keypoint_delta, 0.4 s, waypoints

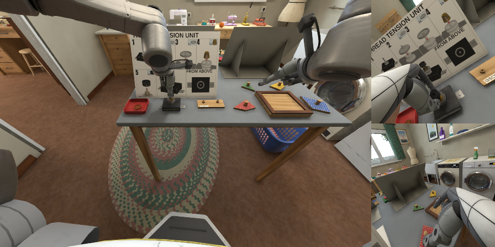R 299 200 408, -30 71 64, 91 1 42, 50, tips 11 5 134, 16 97 136, 6 47 80, -11 43 71. L -67 302 478, 0 100 0, 7 0 -100, 12, tips 16 -32 134, 17 -71 135, 7 -48 68, -11 -47 60. Base. Head 5 46. Camera 1180, 0 72 69, 100 0 0

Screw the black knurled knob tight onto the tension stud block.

R500500500503500502495500498t500500500i500500500m500500500r500500500 L499500500513501499489501502t500503500i500497500m500501500r500501500 B500500500
